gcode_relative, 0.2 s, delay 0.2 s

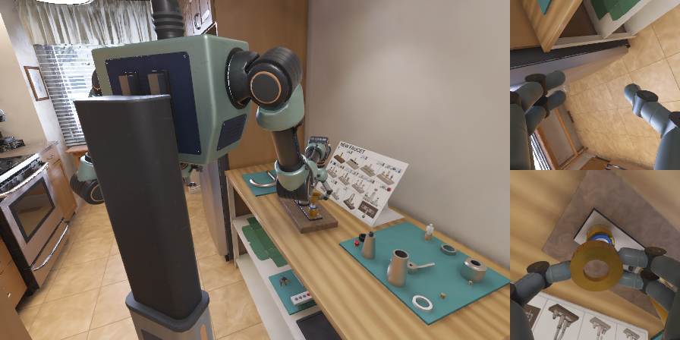R 515 -251 987, -1 1 -100, 23 97 0, 38, tips 0 -28 129, 12 28 130, -12 27 130. L 458 328 1030, 69 13 -72, -71 -8 -70, 60, tips 0 39 145, 12 -38 147, -12 -38 146. Base. Camera -434 -426 1498, 84 40 -37, 42 -91 -5

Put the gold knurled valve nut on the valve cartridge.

T1 G91 G1 X0.3 Y0.3 Z-0.5 A0.0 B0.0 C0.0 S23.5
